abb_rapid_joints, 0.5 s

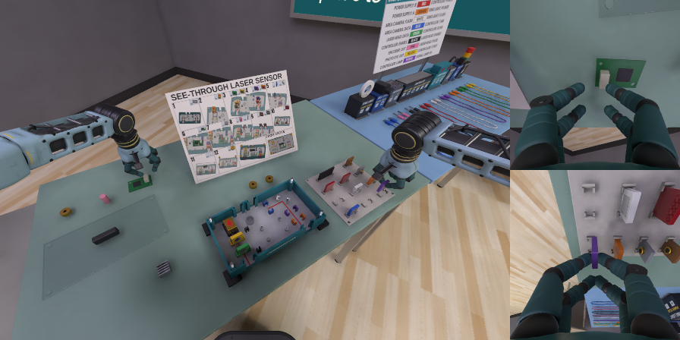R joints 97 64 -108 93 72 -78 3, 534 -415 77, 18 -29 -94, 86 51 1, 2, tips 19 -9 131, 19 9 131, -19 5 130, -19 -5 130. L joints 94 45 -113 64 92 -66 -41, 614 379 46, 18 10 -98, -49 87 0, 28, tips 18 22 131, 19 -22 131, -19 -21 131, -19 22 131. Torso joints 699. Base. Head 0 47. Camera 134 -1 549, 68 0 -73, 0 -100 0
T_ROB_R: MoveAbsJ [97.0,63.5,-107.9,93.1,72.0,-78.0,2.7], vmax, fine, tool0;
T_ROB_R: g_MoveTo 2.0;
T_ROB_R: Set_thumb [18.5,-9.2,130.8];
T_ROB_R: Set_index [18.6,9.0,131.4];
T_ROB_R: Set_middle [-18.6,5.4,129.8];
T_ROB_R: Set_ring [-18.6,-5.1,129.9];
T_ROB_L: MoveAbsJ [94.3,45.3,-112.7,63.7,92.5,-65.6,-41.2], vmax, fine, tool0;
T_ROB_L: g_MoveTo 27.7;
T_ROB_L: Set_thumb [18.4,22.1,130.9];
T_ROB_L: Set_index [18.6,-21.8,131.1];
T_ROB_L: Set_middle [-18.6,-21.4,131.1];
T_ROB_L: Set_ring [-18.6,21.9,130.9];
Set_torso [698.8];
Set_base [0.0,0.0,0.0];
Set_head [0.1,47.0];

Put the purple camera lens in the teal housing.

T_ROB_R: MoveAbsJ [100.4,54.0,-104.1,106.2,75.6,-89.9,22.1], vmax, fine, tool0;
T_ROB_R: g_MoveTo 0.4;
T_ROB_R: Set_thumb [18.5,5.1,123.8];
T_ROB_R: Set_index [18.6,-13.1,119.3];
T_ROB_R: Set_middle [-18.6,-12.4,119.4];
T_ROB_R: Set_ring [-18.6,12.4,119.5];
T_ROB_L: g_MoveTo 27.6;
T_ROB_L: Set_thumb [18.4,21.6,131.6];
T_ROB_L: Set_index [18.6,-22.1,131.1];
T_ROB_L: Set_middle [-18.6,-21.6,131.3];
T_ROB_L: Set_ring [-18.6,22.3,131.2];
Set_base [-0.1,0.0,0.0];
